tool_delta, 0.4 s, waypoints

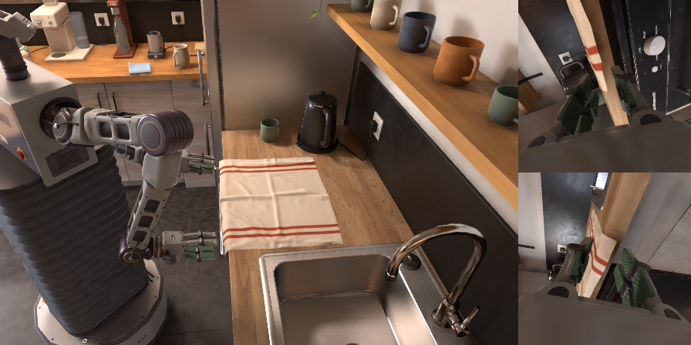R -148 895 782, 95 21 22, -21 98 -4, 48. L -197 897 1215, 97 22 11, -22 98 -2, 34. Camera 898, 1 61 79, 100 -1 0

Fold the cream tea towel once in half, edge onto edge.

R503500530507509501499 L495496517500500500501
